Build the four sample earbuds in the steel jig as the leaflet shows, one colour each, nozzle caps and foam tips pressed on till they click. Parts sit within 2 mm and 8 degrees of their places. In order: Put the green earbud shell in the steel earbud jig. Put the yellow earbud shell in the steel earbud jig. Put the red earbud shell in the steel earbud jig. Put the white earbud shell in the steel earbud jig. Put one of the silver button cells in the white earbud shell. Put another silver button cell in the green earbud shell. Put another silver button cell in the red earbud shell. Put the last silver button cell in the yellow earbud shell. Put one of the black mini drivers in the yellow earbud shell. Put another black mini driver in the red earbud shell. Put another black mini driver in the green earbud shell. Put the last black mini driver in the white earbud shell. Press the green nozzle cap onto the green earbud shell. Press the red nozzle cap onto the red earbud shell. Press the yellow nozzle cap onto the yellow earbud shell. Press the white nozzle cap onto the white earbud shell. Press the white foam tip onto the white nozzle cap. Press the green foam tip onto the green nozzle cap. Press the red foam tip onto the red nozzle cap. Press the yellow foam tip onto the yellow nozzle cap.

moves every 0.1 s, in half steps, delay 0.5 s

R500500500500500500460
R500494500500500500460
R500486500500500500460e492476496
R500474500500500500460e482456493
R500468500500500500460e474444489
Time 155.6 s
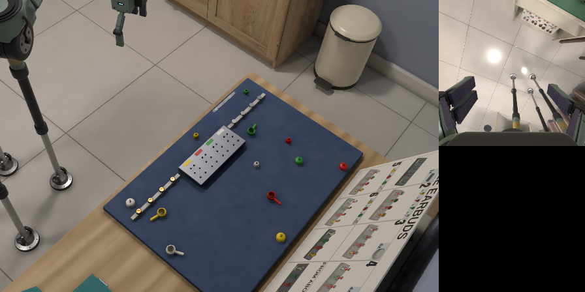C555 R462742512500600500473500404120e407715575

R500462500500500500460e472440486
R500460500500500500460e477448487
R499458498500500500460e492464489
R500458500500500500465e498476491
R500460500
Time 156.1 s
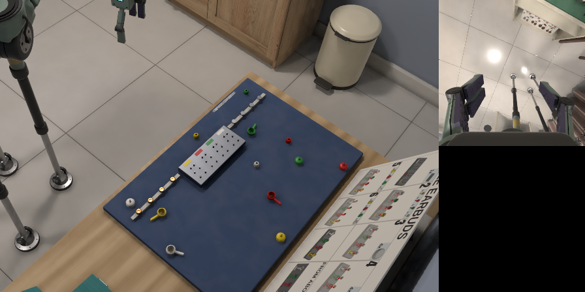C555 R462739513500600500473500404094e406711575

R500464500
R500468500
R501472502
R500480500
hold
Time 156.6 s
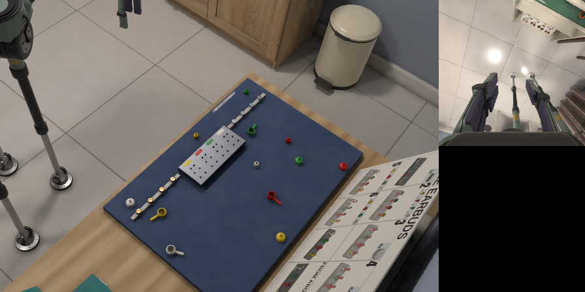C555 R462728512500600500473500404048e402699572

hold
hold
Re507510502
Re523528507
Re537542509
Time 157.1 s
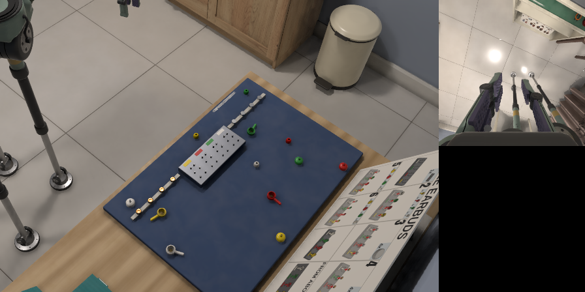C555 R462721512500600500473500404036e403696570

Re532532506
hold
hold
hold
B501501499
B507503494
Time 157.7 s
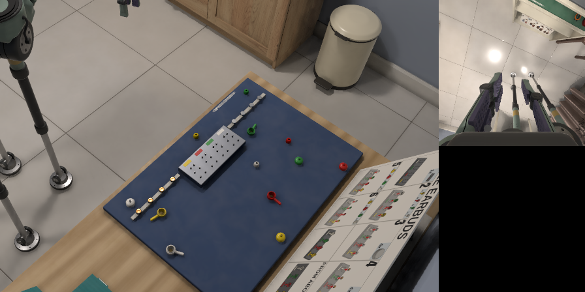C555 R462721512500600500472500404036e407701571

B518507486
B530511476
B541516468
B549519461
B556521456
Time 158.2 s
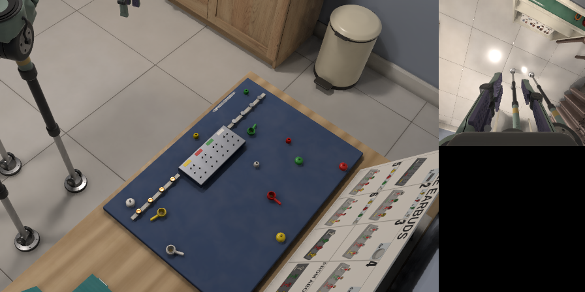C555 R462721512500600500472500404036e409703571

B562522452
B565523450
B564523450
R500500500 B562522451
B557521455
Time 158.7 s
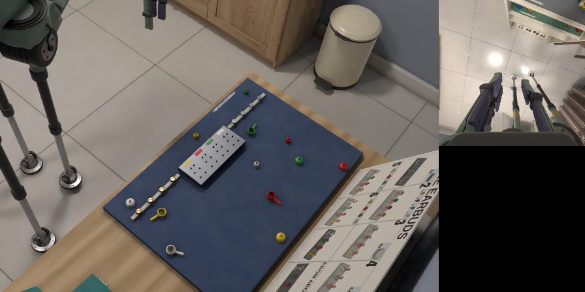C555 R482721500500600500462500407036e432703565

B549518461
B541516467
B530512475
B520508484
B508503493
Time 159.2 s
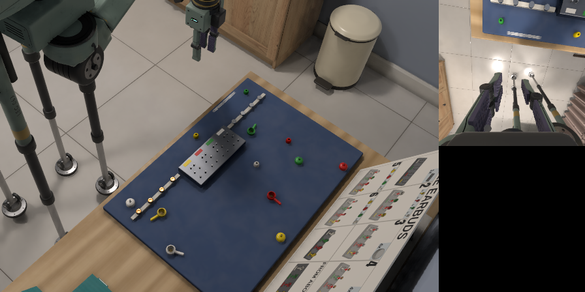C555 R514721474500600500447500415036e476702548

hold
hold
hold
hold
hold
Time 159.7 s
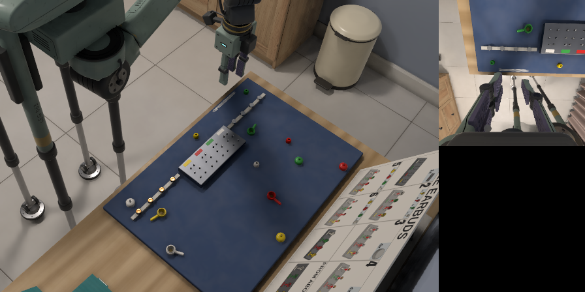C555 R529721458500600501439500421036e500702533

hold
E508503
E531509
E559518
E579523
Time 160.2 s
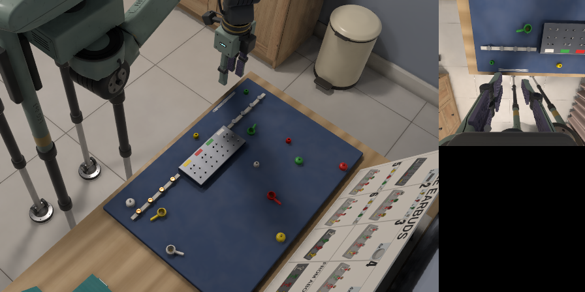C555 R528721459500600500439500421036e500703533

E576523
E553516
hold
hold
hold
hold
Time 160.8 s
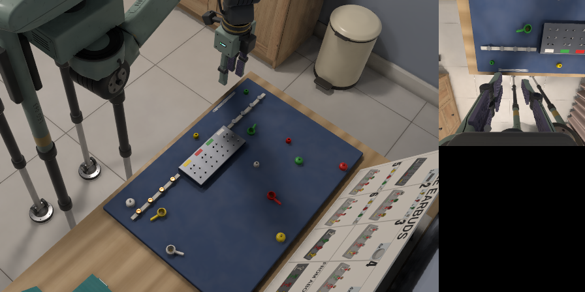C555 R528721459500600500439500421036e501703533

hold
hold
R504502492500508500500e496488498
R509504485500516500500e491476495
R512504480500522500500e491470492
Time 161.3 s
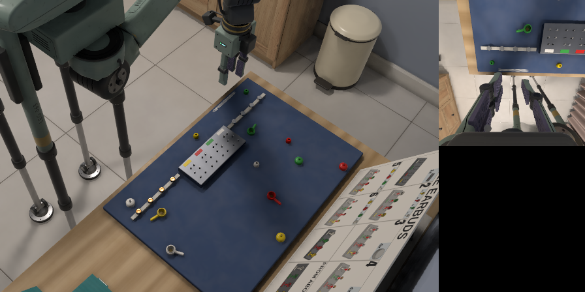C555 R528721459500600500439500421036e501703533

R513506477500526500494e496472488
R516506475500528500500e512486483
R518508474500530500500e526504482
R519508472499534498500e534512479
R518510471499536498500e525502480
R519512470500536500500e515490481
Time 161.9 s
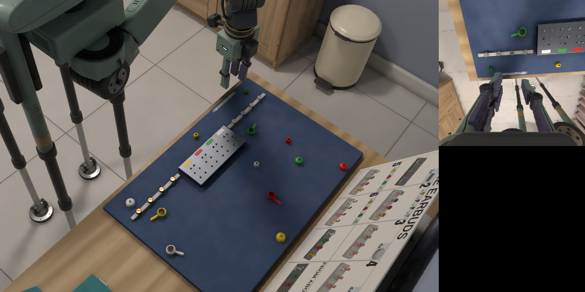C555 R530722455500600500430500429036e499699532

R519512470500538500500e518494478
R519512472500538500500e528510478
R518512471499540498500e536520477
R518514474499540498500e533522477
R516516475500540500500e521506481
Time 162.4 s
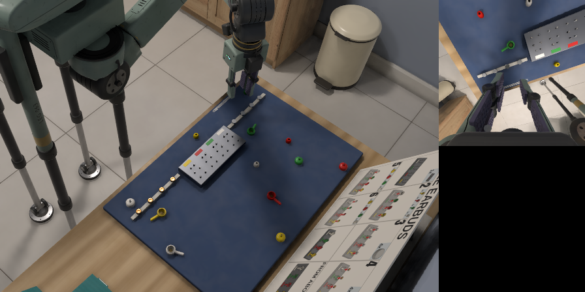C555 R535724448500600500412500452030e505698527

R514518476500538500500e509492485
R513516477500538500500e510496487
R512518480499538498500e517514486
R512518483499536498500e520524487
R509518488500534500500e517522489
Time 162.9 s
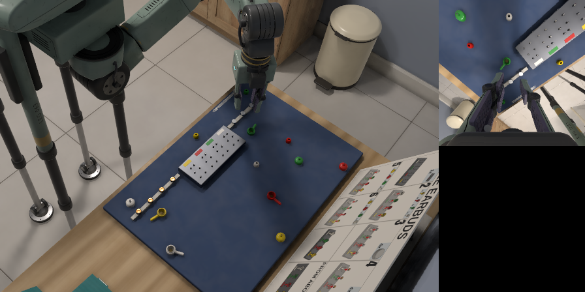C555 R540728441500600500401500486030e512700521

R505518491500532500500e506506495
R504518492500530500500e496490501
R504516495500528500500e497494502
R503514498500524500500
R502512499500520500500
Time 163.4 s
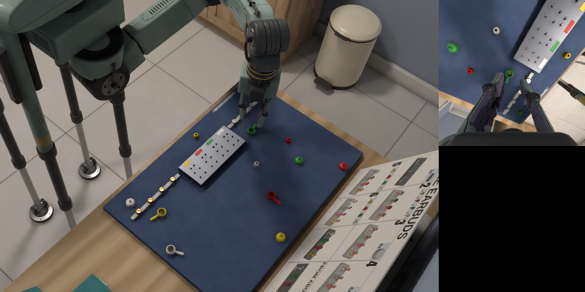C555 R543732436500600500402500519030e516701517

hold
hold
R500500500
hold
R500502500
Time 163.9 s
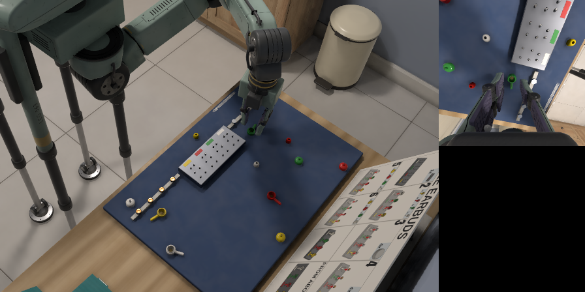C555 R544736434500600500410500543030e517702516

R500506500500502500500
R498512501
R498518501
R500520500
R500520500
R500518500
R500510500
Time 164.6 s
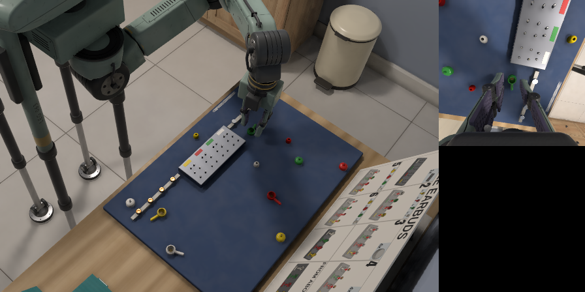C555 R544737434500600501411500546030e518704516

hold
hold
R500500500500500500485
hold
hold
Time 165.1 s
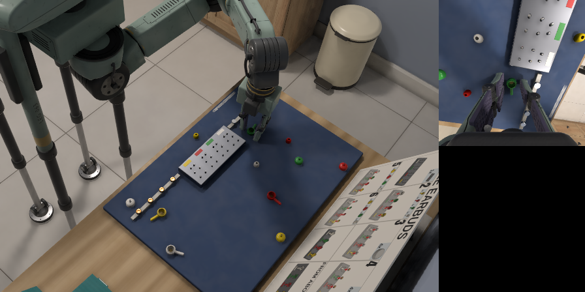C555 R544742434500600501411500546030e518707517

hold
hold
hold
R500500500500500500496
hold
hold
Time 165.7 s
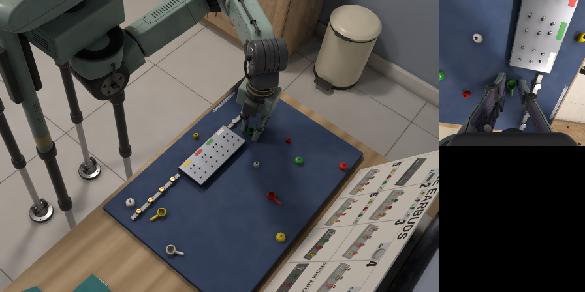C555 R544743434500600501411500546019e518707517

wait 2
R500492500
R500486500e496488501
R499482498
R499482498
R499480498
R500478500500498500500
R499478498500486500500
R498478497500474500500
